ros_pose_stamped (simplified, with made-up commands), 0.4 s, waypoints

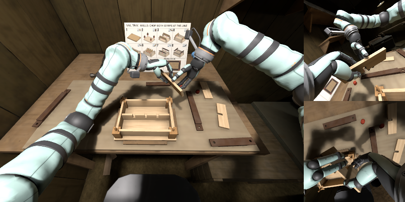R 465 -90 190, -45 79 -42, 21 -37 -91, 44, tips 13 11 104, 21 68 105, 6 68 105. L 499 -64 183, -12 -52 -85, -45 79 -42, 4, tips 12 -30 105, 21 -46 105, 4 -47 105. Base. Head 1 42. Camera 154 0 462, 63 1 -77, 1 -100 0
right_pose: {position: {x: 0.4648, y: -0.0901, z: 0.1904}, orientation: {x: -0.815, y: -0.218, z: 0.138, w: 0.519}}
right_gripper: {position: 0.0445}
right_thumb: {thumb_x: 0.0132, thumb_y: 0.0106, thumb_z: 0.1045}
right_index: {index_x: 0.0208, index_y: 0.0677, index_z: 0.1052}
right_middle: {middle_x: 0.0055, middle_y: 0.0677, middle_z: 0.1050}
left_pose: {position: {x: 0.4991, y: -0.0644, z: 0.1834}, orientation: {x: 0.210, y: -0.938, z: 0.248, w: 0.119}}
left_gripper: {position: 0.0035}
left_thumb: {thumb_x: 0.0124, thumb_y: -0.0301, thumb_z: 0.1046}
left_index: {index_x: 0.0213, index_y: -0.0459, index_z: 0.1052}
left_middle: {middle_x: 0.0042, middle_y: -0.0465, middle_z: 0.1049}
base: {forward: 0.0000, left: 0.0000, turn_left: 0.000}
head: {pan: 0.009, tilt: 0.733}

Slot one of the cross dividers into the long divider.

right_pose: {position: {x: 0.4645, y: -0.0904, z: 0.1900}, orientation: {x: -0.815, y: -0.218, z: 0.138, w: 0.519}}
right_gripper: {position: 0.0602}
right_thumb: {thumb_x: 0.0132, thumb_y: 0.0021, thumb_z: 0.1045}
right_index: {index_x: 0.0203, index_y: 0.0759, index_z: 0.1052}
right_middle: {middle_x: 0.0055, middle_y: 0.0759, middle_z: 0.1050}
left_pose: {position: {x: 0.4992, y: -0.0647, z: 0.1837}, orientation: {x: 0.210, y: -0.938, z: 0.248, w: 0.119}}
left_gripper: {position: 0.0000}
left_thumb: {thumb_x: 0.0147, thumb_y: -0.0496, thumb_z: 0.0970}
left_index: {index_x: 0.0182, index_y: -0.0358, index_z: 0.1008}
left_middle: {middle_x: 0.0041, middle_y: -0.0378, middle_z: 0.1003}
base: {forward: 0.0011, left: -0.0002, turn_left: 0.000}
head: {pan: 0.011, tilt: 0.733}
